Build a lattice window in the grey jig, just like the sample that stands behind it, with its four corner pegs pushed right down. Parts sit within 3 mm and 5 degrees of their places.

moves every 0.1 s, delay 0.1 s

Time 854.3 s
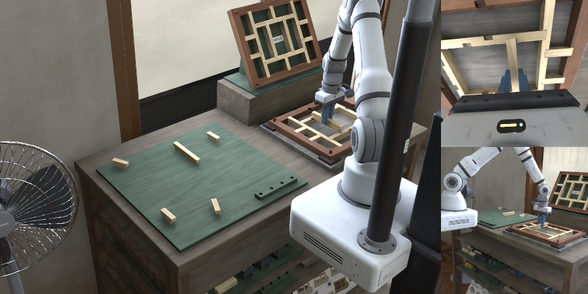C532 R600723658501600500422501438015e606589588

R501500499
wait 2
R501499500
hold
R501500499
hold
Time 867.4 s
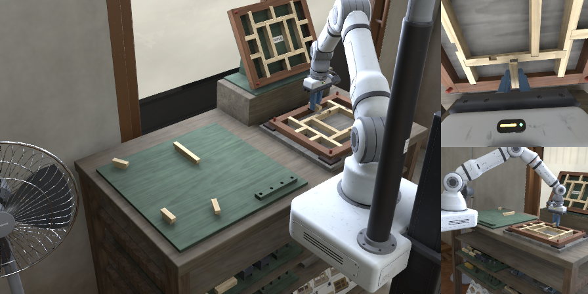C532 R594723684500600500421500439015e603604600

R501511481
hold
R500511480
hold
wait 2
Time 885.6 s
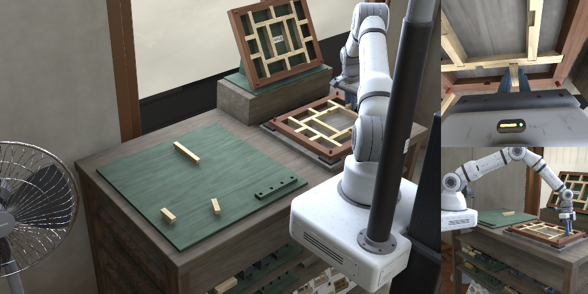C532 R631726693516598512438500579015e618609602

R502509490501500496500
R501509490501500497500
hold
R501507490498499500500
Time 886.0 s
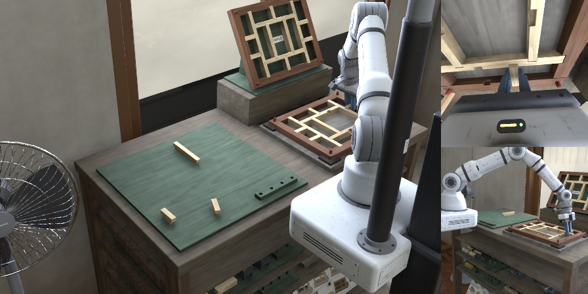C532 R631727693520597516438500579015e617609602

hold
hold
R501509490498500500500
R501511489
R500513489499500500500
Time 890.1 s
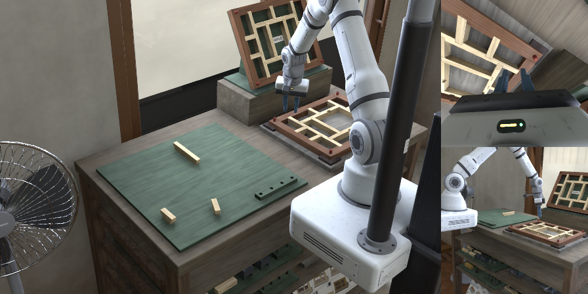C532 R564714662505599516403501525026e588584582

R454505467495485500500
R455505466495486500500
R456506465495486500500
R457507464495486499500
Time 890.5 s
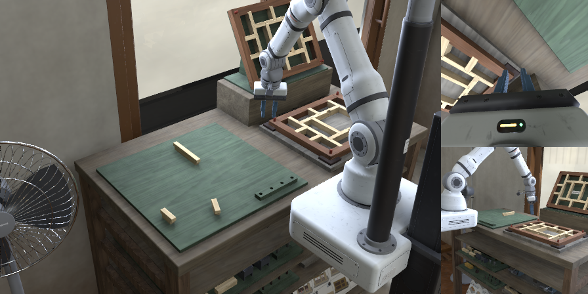C532 R543714652501599513400501504026e578584577

R457507464495486499500
R457507464495486499500
R459507464495486499500
R460508462495485498500
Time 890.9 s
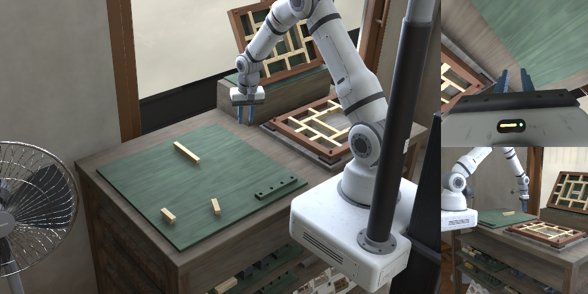C532 R522714642499600509401500484026e568584573

R461509462494485497500
R462510462494486497500
R464510462494486497500
R466512461495486496500
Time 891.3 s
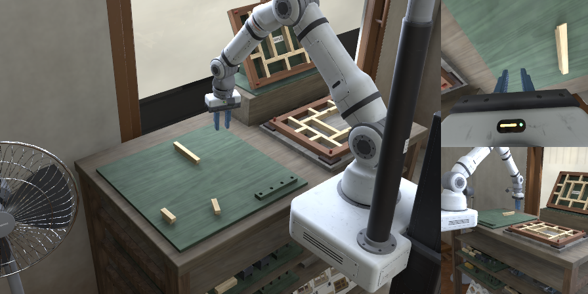C532 R501714632498600505407500463026e558587568

R467514460495486495500
R469518460494486495500
R476522463494488495500
R486527466494490495500
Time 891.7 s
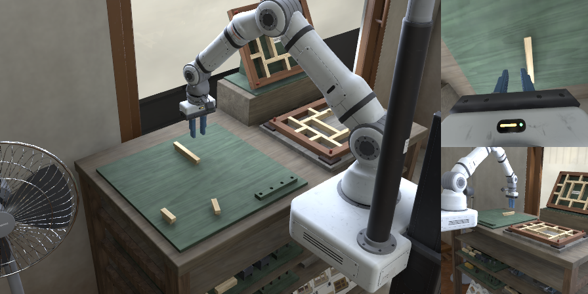C532 R481716622500600502417501445026e547593564

R500532471495494495500
R512535477496497495500
R520532481
R522527482
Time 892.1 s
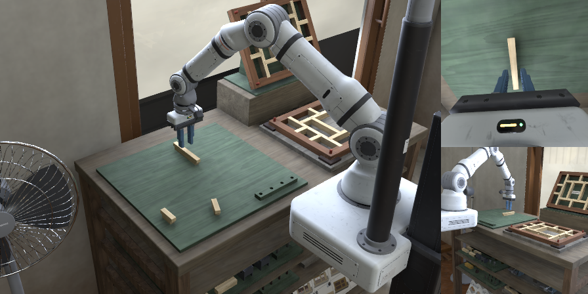C532 R473722618500600501421501438026e540600564

hold
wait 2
R523516481
hold
hold
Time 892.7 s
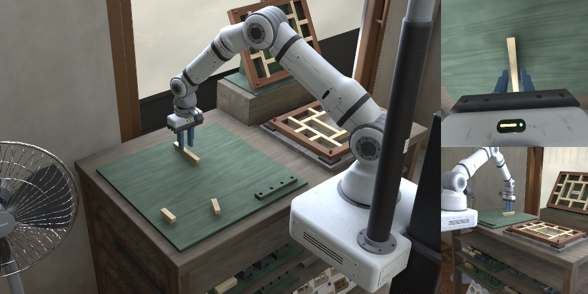C532 R473724618500600501421500438026e539601564

hold
R523516481
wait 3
R523520482
R523524481
R523528481
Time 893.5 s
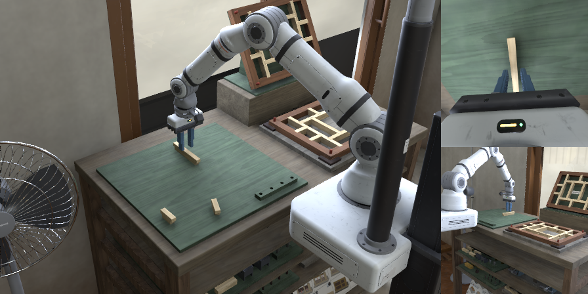C532 R474725618500600501421500438026e539602564

R523530481
R523529481
R523526481
R523521481
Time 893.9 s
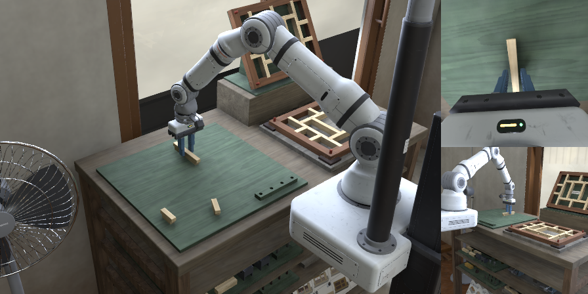C532 R474730618500600501421500438026e537605566

hold
R523515481
hold
R523515481496500495474
hold
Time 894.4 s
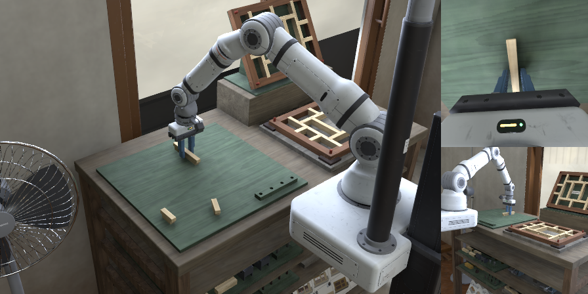C532 R474732618500600501421500438026e537606566

hold
R523516480
hold
hold
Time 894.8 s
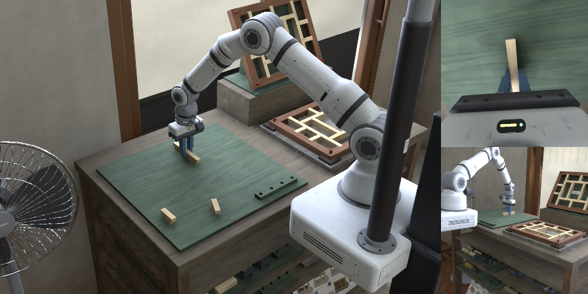C532 R474732618499600501421500438015e537606566

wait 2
R523508481
R523499481
R525487483
R531482484
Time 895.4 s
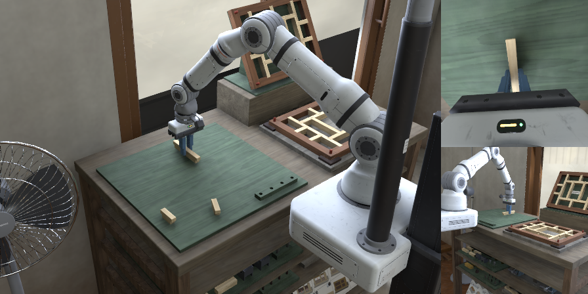C532 R474729618499600501421500438015e538604565

R545483491
R558489496496500495500
R566497501496500496500
R568504502497500496500
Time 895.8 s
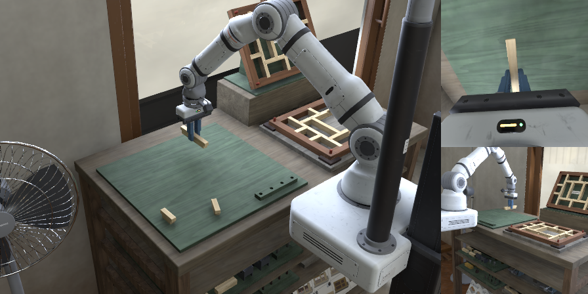C532 R483716622499600501421500438015e546594564

R567508503
R565508503497500497500
R564508504
R563508505
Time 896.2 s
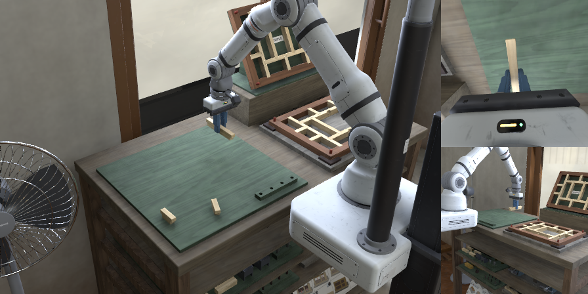C532 R505714630499600501421500438015e558587568

R561507506
R560506507498500498500
R559505508498500499500
R559504508
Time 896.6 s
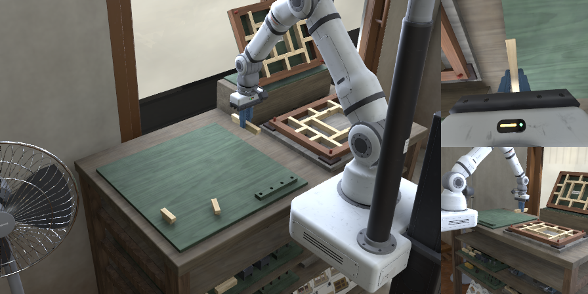C532 R527714638500600501421500438015e569584573

R558504509
R556504510498500499500
R556504511
R556503512499500500500
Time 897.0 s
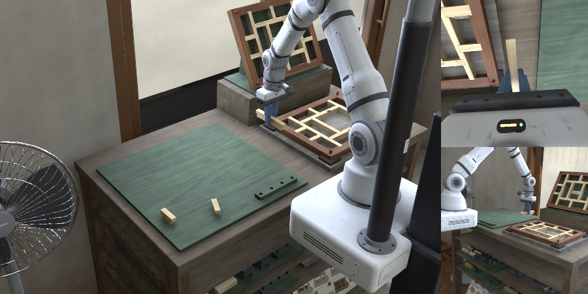C532 R549714646500600500421500438015e581583577

R555503513
R554502514
R554501516
R554501516500500500500
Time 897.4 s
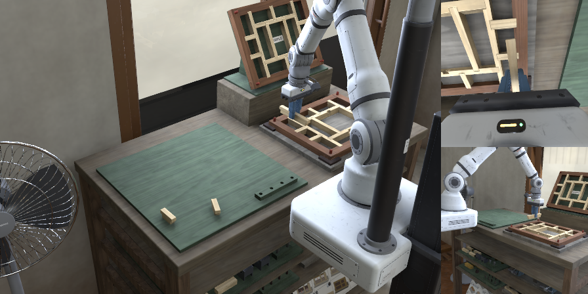C532 R572714654499600500421500438015e592584582

R555501517
R554501518
R553501519
R552502519
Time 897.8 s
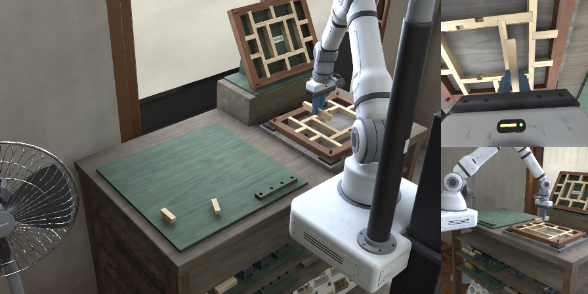C532 R596715664499600500421499439015e606588587

R548505516501499500500
R541508513
R528512509
R517516504
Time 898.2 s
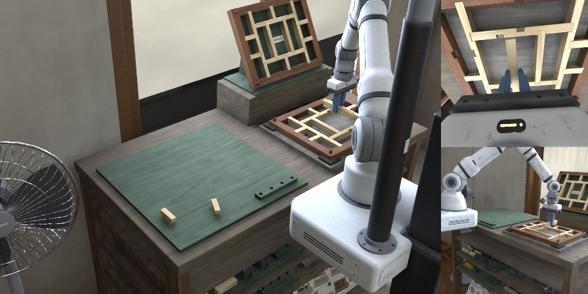C532 R613717670499600500422500438015e613592591

R508515501
R503511499
R501505499
hold
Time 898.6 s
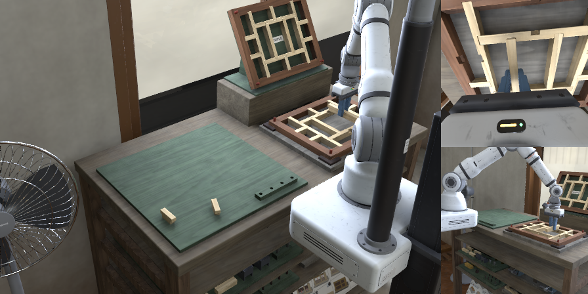C532 R617722672500600501422500438015e616596594

hold
hold
hold
hold
R501500499
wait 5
R501502499501501501500
R501504499
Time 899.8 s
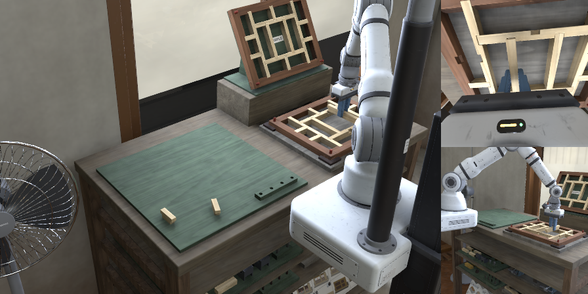C532 R617723672500600501422500438015e616597594

R501506499
R501506499501499501500
R501505500
R502504500501500501500
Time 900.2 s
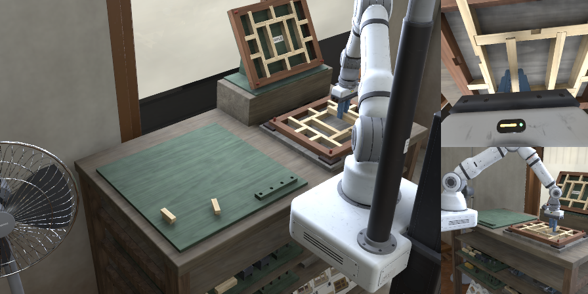C532 R617725672499600502421501438015e616598595

R502504499501500501500
R500503498
R500502498
R501502499
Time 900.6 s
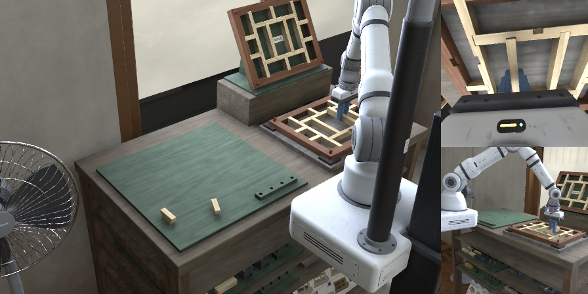C532 R617726672499600503421501438015e616598595

R503502499500500501500
R503502498
hold
R501501497
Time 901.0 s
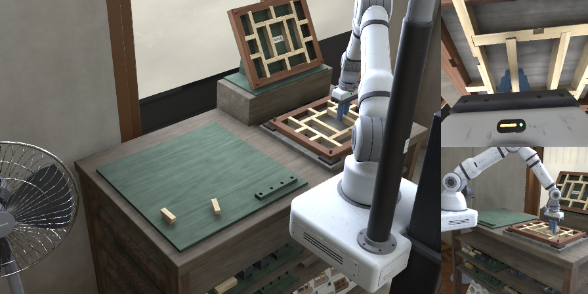C532 R617727672498600503421500439015e616599596

R501501497499500500500
R502501499
R502501499499500500500
R501501499
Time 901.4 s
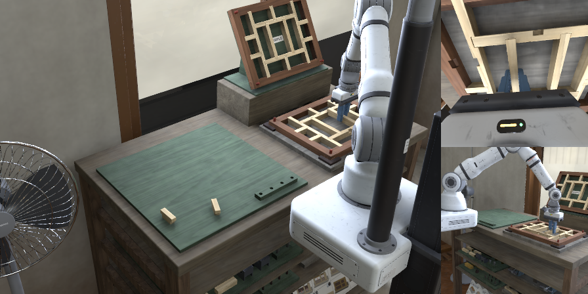C532 R617727672499600502421500439015e616599596

hold
R501501499500499500500
hold
hold
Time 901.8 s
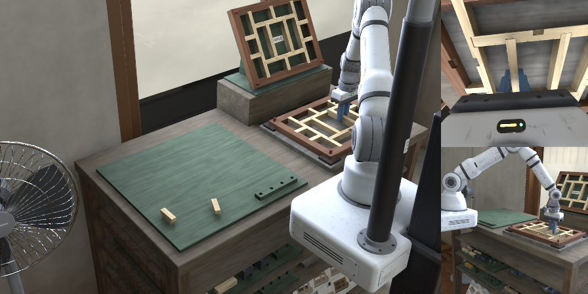C532 R617727672499600502421500438015e616599596

hold
R501501498
R501503499
R501505499499500500500
R501506499
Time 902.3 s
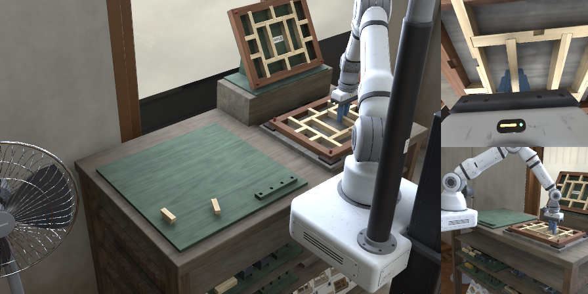C532 R617728672500600501421501438015e616599596

R501505499
hold
R501501499
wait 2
R501501499500500501515
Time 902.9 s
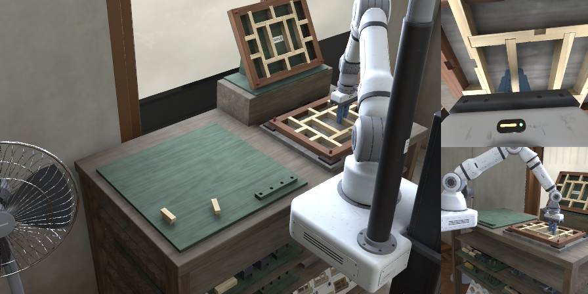C532 R617730672500600501421500438015e616601597

R501501499500500501508
hold
hold
hold
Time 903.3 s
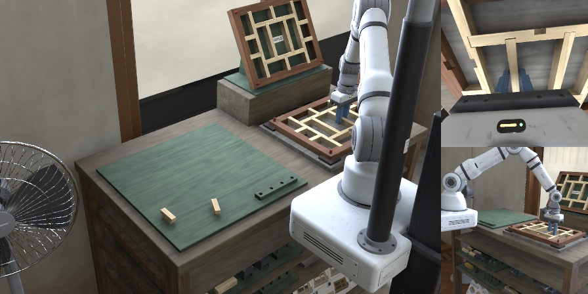C532 R617730672500600501421500439023e616601597

hold
R501492499
R500483498501500500503
R496473494
R490469489
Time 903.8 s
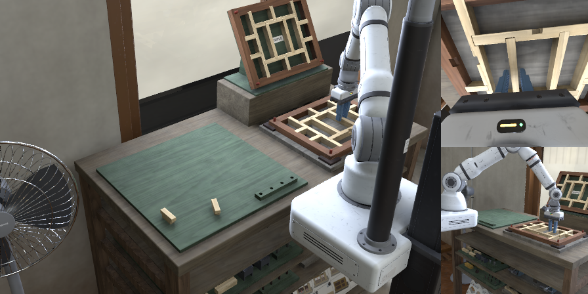C532 R617725671500600502421501439023e616599596

R478472479
R467480469
R460488463499499501500
R458494462
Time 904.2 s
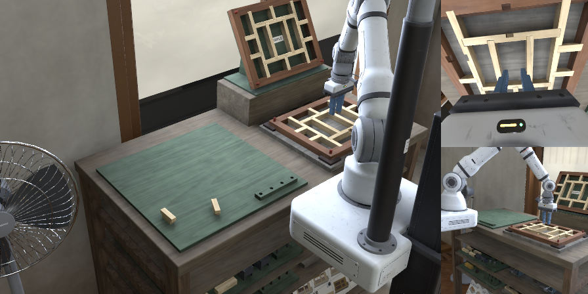C532 R606715662500600502421501439026e611588587

R458498462
R458499461
R458500461
R459500461
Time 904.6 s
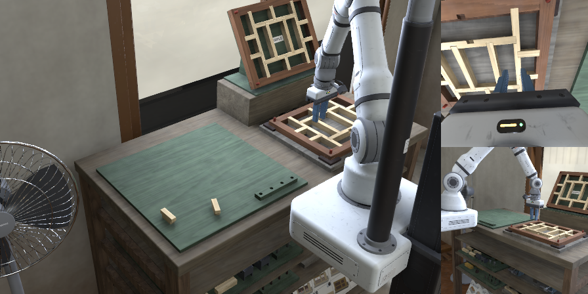C532 R588714646500600501421501438026e601580578

R458500462
R458500462
R458500461500499500500
R458500461
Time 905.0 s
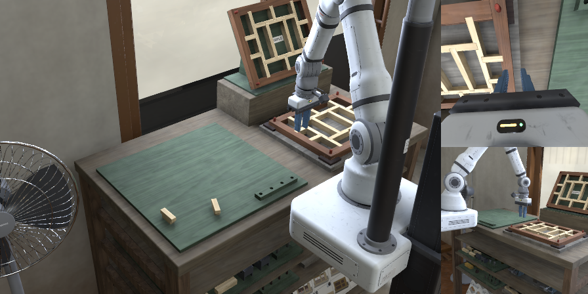C532 R570714630500600501422501438026e592575570

R457500462
R458500462
R458500462
R457499461
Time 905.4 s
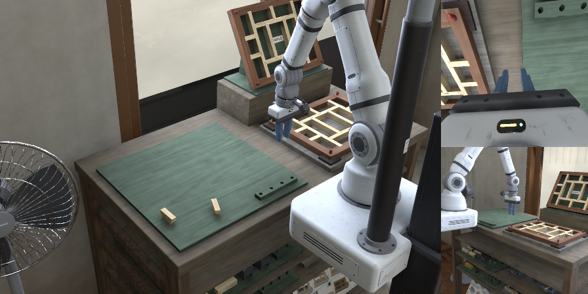C532 R552714614500600501422501437026e582572562

R456500461
R457500461
R457500462
R456500461
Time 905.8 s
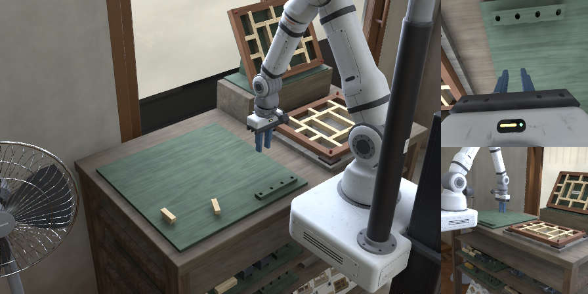C532 R534714598500600501422501437026e573571554

R455500461
R455500461
R456500461
R456501461500499500500
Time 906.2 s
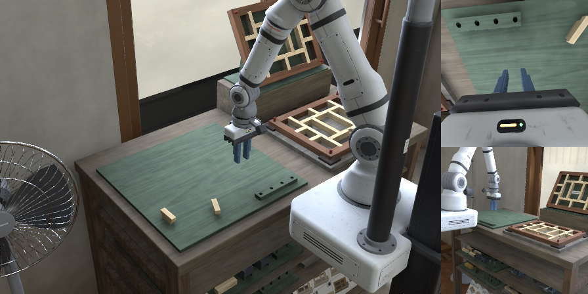C532 R516714582500600501422501437026e564571545

R455501461
R455500460
R455500460
R455501460
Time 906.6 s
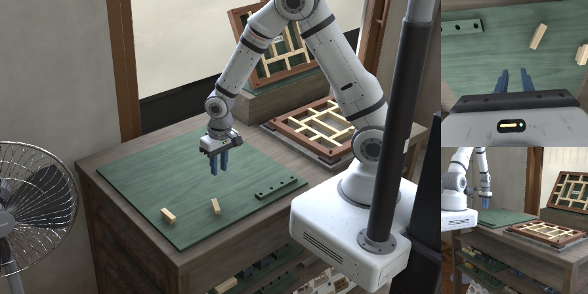C532 R498714566500600501423501437026e555574537

R455502460
R456502460
R456503460
R457504461
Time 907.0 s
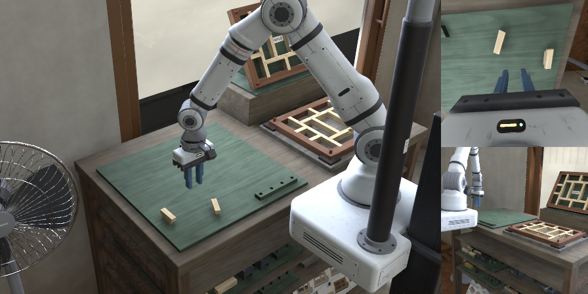C532 R480714550500600501423500437026e545578528

R461508465
R468512471
R481518481
R491521490
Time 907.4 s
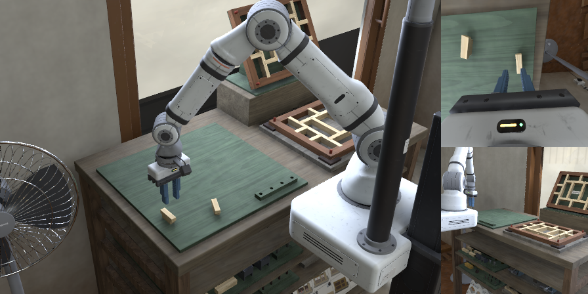C532 R465718537500600501423501437026e536586521

R497519496
R500513498
hold
R500502498
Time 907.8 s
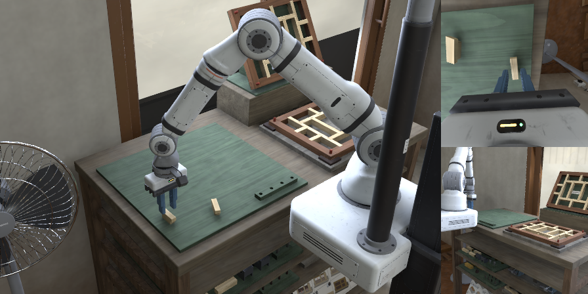C532 R464724536500600501423500437026e531591521

hold
R500501498
hold
R500504498
R500509498
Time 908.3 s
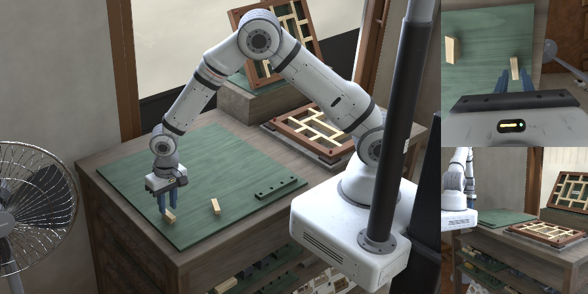C532 R464724536499600500423500437026e531591521

R500514498
R500516498500499500500
R499515497
R500512497501500500500
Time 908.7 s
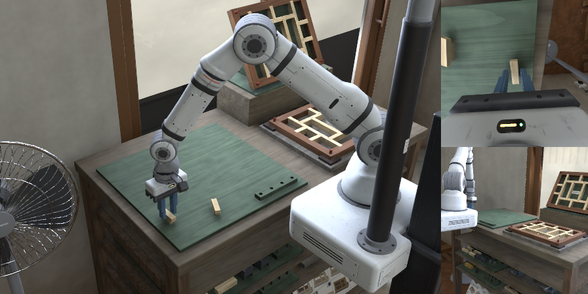C532 R464730536499600500423499436026e528594521

R500507497
R500503498
hold
hold
hold
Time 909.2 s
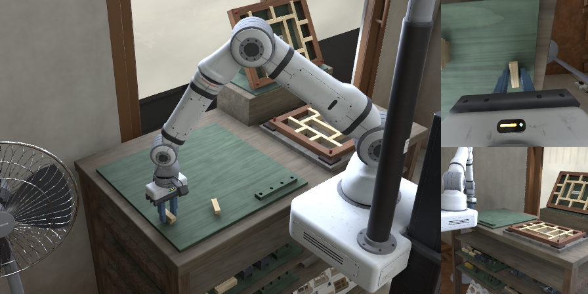C532 R464732536499600500423500436026e527596521

hold
hold
R499501497
hold
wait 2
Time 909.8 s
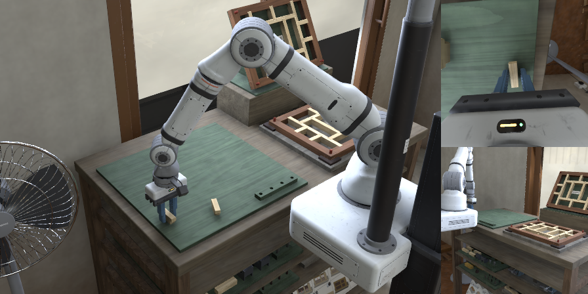C532 R464732536499600500423500436026e527596521

R501501498501500500474
hold
R500501498
hold
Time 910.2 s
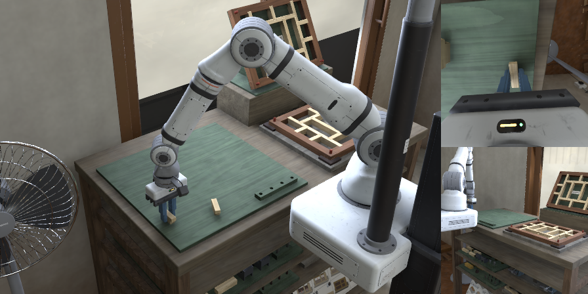C532 R464732536499600501423500436016e527596521

hold
hold
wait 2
R500493497
R501483498
